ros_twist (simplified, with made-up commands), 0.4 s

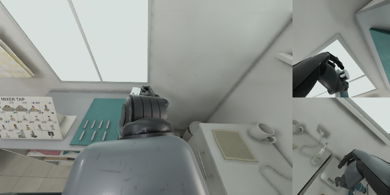R 559 -137 291, 0 0 -100, 100 -9 0, 15, tips 17 25 123, 25 68 125, 6 44 75, -13 40 66. L 54 662 153, -97 25 0, -25 -95 -19, 23, tips 17 -19 123, 26 -73 125, 6 -44 74, -13 -40 66. Base. Head 85 46. Camera 58 80 682, 6 69 -72, 100 -9 0

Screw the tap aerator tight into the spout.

right_twist: {linear: {x: 0.000, y: 0.000, z: 0.000}, angular: {x: 0.00, y: 0.00, z: 0.00}}
right_gripper: {position: 0.015}
right_thumb: {thumb_x: 0.000, thumb_y: 0.000, thumb_z: 0.000}
right_index: {index_x: 0.000, index_y: 0.000, index_z: 0.000}
right_middle: {middle_x: 0.000, middle_y: 0.000, middle_z: 0.000}
right_ring: {ring_x: 0.000, ring_y: 0.000, ring_z: 0.000}
left_twist: {linear: {x: -0.001, y: -0.005, z: -0.001}, angular: {x: 0.00, y: -0.01, z: -0.27}}
left_gripper: {position: 0.023}
left_thumb: {thumb_x: 0.000, thumb_y: 0.000, thumb_z: 0.000}
left_index: {index_x: 0.000, index_y: 0.000, index_z: 0.000}
left_middle: {middle_x: 0.000, middle_y: 0.000, middle_z: 0.000}
left_ring: {ring_x: 0.000, ring_y: 0.000, ring_z: 0.000}
cmd_vel: {linear: {x: 0.000, y: 0.000}, angular: {z: 0.002}}
head: {pan: 0.00, tilt: 0.00}
